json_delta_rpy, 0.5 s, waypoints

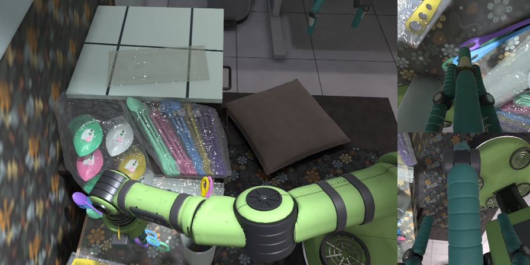R 409 58 396, 0 0 -100, 0 -100 0, 102. L 432 597 65, -1 -8 -100, 97 25 -3, 20. Camera 85 719 888, 46 -41 -79, -67 -74 0

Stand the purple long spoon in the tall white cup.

{"right": {"position": {"x": -0.1, "y": -0.1, "z": 0.0}}, "left": {"position": {"x": 4.2, "y": 1.6, "z": -10.0}, "rotation": {"roll": 4.7, "pitch": -1.0, "yaw": -4.4}}}
